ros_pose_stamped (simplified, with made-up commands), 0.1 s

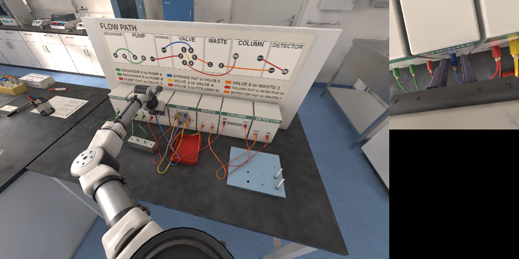R 978 44 110, 45 -21 -87, -41 -91 0, 26. Base. Head -11 44. Camera 251 -15 659, 71 -13 -69, -19 -98 0
pose: {position: {x: 0.9778, y: 0.0439, z: 0.1102}, orientation: {x: 0.944, y: -0.205, z: 0.252, w: 0.055}}
gripper: {position: 0.0260}
base: {forward: 0.0000, left: 0.0000, turn_left: 0.000}
head: {pan: -0.188, tilt: 0.767}

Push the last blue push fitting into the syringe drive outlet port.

pose: {position: {x: 0.9713, y: 0.0472, z: 0.1212}, orientation: {x: 0.944, y: -0.205, z: 0.252, w: 0.055}}
base: {forward: 0.0003, left: -0.0001, turn_left: 0.000}
head: {pan: -0.186, tilt: 0.767}
